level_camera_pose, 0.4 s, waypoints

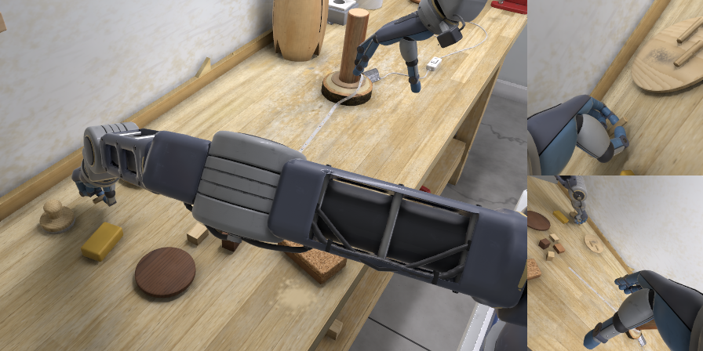R 208 398 704, 0 100 0, -83 0 56, 81, tips 13 -10 103, 18 89 104, 3 90 105, -11 90 102. L -289 641 656, 0 100 0, 76 0 -65, 1, tips 15 -29 90, 16 -46 91, 6 -38 53, -8 -35 48. Camera 667, 1 66 75, 100 -2 0
R552599426500600500417500556081t500500500i500500500m500500500r500500500 L428660414500600500576500435001t500500500i500500500m500500500r500500500

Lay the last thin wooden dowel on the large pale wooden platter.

R552600426500600500417500556081 L435654432500600500576500435001t501495498i501505498r500499499
